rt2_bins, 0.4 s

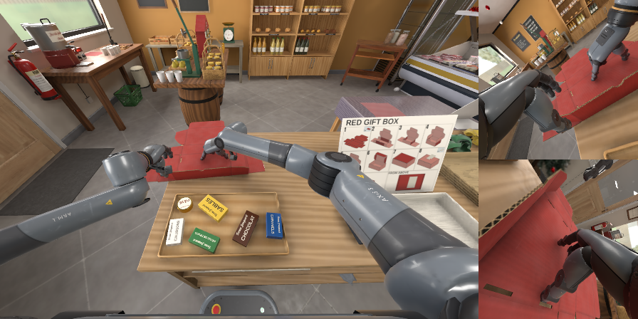R 677 119 836, 35 1 -94, 3 100 2, 72, tips 17 -13 121, 29 107 123, 6 44 75, -13 40 67. L 536 275 933, 26 3 -96, -96 -11 -26, 63, tips 17 -7 124, 27 -87 125, 6 -87 125, -16 -87 121. Base. Head 0 46. Camera 127 -1 1380, 70 0 -72, 0 -100 0

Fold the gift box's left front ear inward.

0 128 128 128 128 128 128 103 128 128 128 128 129 128 128 128 128 128 128 128 104 149 120 126 132 128 71 128 128 128 128 128 128 128 128 128 128 128 128 128 128 128 128 128
